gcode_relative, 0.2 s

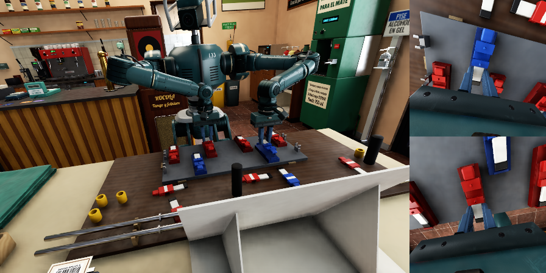R 316 -21 74, 0 0 -100, 0 -100 0, 21. L 417 198 77, 0 0 -100, 0 -100 0, 21. Base. Camera 1054 -136 438, -90 13 -43, 17 98 -7

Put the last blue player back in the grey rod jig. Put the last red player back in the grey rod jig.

T1 G91 G1 X0.0 Y0.0 Z0.0 A0.0 B0.0 C0.0 S0.0
T2 G91 G1 X-2.4 Y-1.4 Z-2.6 A0.1 B0.0 C0.3 S0.0
